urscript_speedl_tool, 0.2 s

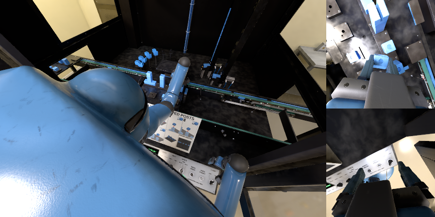R 334 741 112, 5 100 7, 81 0 -58, 94. L 84 581 703, -21 93 29, 81 0 59, 37. Base. Head 51 53. Camera 854, 0 80 60, 100 0 0

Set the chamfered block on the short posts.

speedl(in_tool([0.000, 0.000, 0.000, 0.00, 0.00, 0.00]), a=5) # right
rq_move(0) # right
speedl(in_tool([0.049, 0.027, 0.027, 0.25, -0.02, -0.66]), a=5) # left
rq_move(255) # left
set_base([0.000, 0.000, 0.00])
set_head([0.00, 0.00])
